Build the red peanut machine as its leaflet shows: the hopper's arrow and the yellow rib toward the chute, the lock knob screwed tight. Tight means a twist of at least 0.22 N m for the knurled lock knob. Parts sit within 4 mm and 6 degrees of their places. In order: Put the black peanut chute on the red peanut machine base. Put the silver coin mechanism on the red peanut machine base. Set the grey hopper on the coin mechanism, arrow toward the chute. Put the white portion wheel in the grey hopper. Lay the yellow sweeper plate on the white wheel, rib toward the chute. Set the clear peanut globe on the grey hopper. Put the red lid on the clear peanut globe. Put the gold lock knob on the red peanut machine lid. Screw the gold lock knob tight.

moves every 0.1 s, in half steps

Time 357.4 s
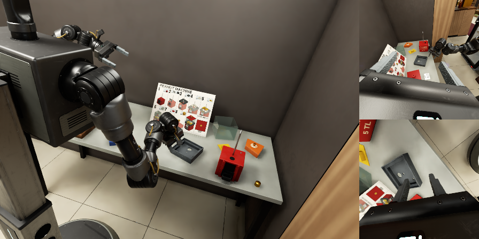C532 R518685471527594521432534435050e484654391 L436587524591531473464531412110e317591532

R426512548474472489500
R426510550474472489500
R426510550474472489500
R427508551471472490500
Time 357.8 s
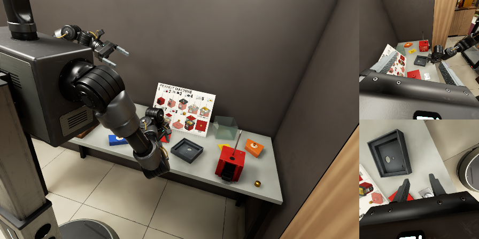C532 R502688481532594509449525417050e494648401 L436587524591531473464531412110e317591532

R426508552471470492500
R428506553472470493500
R427508551474472494500
R434506547476474495500
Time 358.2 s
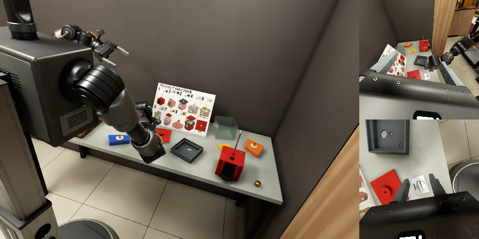C532 R487689492537593497469509405050e489645419 L436587524591531473464531412110e317591532

R444504539480478495500
R458504530484482496500
R477516520
R494530508496496500500
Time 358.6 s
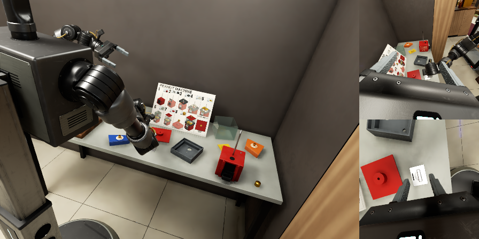C532 R480691497540591492479500402050e481643429 L436587524591531473464531412110e317591532

R506540501
R508540497
R506528496
hold
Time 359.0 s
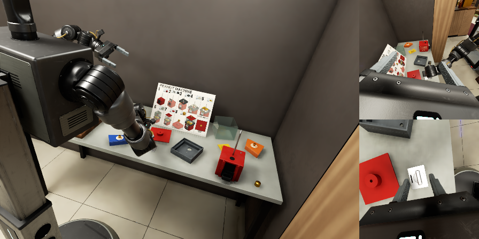C532 R481699497540591491479499402050e478644428 L436587524591531473464531412110e317591532

hold
R500500500
hold
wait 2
R504518500500500500486
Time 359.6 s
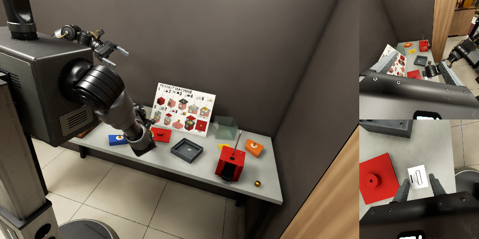C532 R481699497540591491479500402050e478645428 L436587524591531473464531412110e317591532

R509536500
R510540498
R505530498
R503518499502498501500
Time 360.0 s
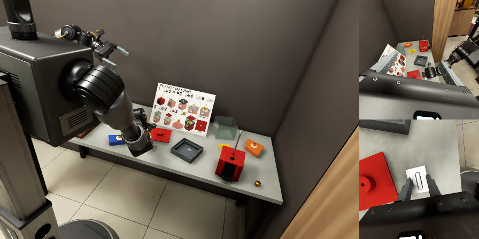C532 R483706497540591491479500402036e475646428 L436587524591531473464531412110e317591532

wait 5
R500500500500500500464
hold
hold
hold
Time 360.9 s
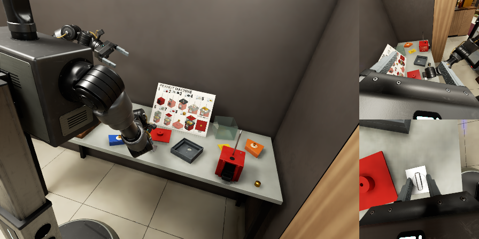C532 R483707497540591492480500402036e475646427 L436587524591531473464531412110e317591532

hold
hold
hold
hold
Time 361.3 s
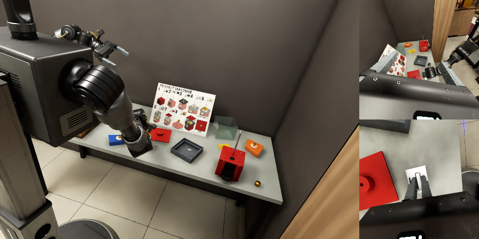C532 R483707497540591492480500402012e475646427 L436587524591531473464531412110e317591532

hold
hold
R500482500
R500450500
R500428500
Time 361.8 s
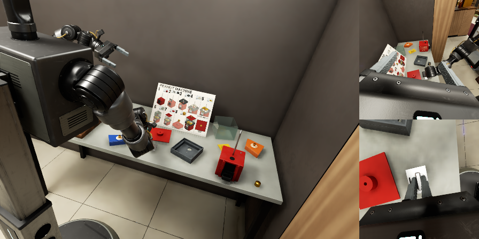C532 R483702497540591492480500402011e477645427 L436587524591531473464531412110e317591532

R501428498
R501446498
R500474500
hold
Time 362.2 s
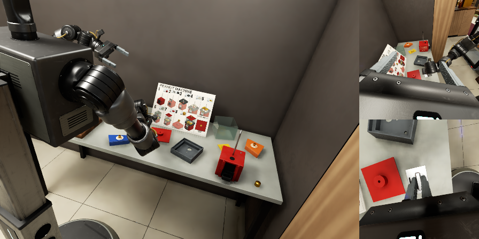C532 R483692497540592492480500402011e482643428 L436587524591531473464531412110e317591532

hold
hold
R525498504508500497500
R553496506518502496500
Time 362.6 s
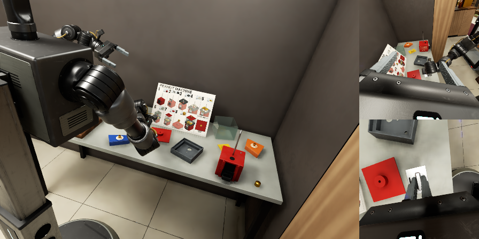C532 R485692498540591494480502402011e482643428 L436587524591531473464531412110e317591532

R581488494528502494500
R596478479535502493500
R601470464538502492500
R596466457539502490500
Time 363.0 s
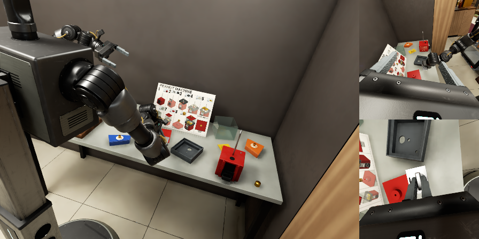C532 R503688494544589514479525406011e495644413 L436587525591531473463531412110e317591532

R590464451537502489500
R586462449537504489500
R585462447537504489500
R585462447539504490500e507506385
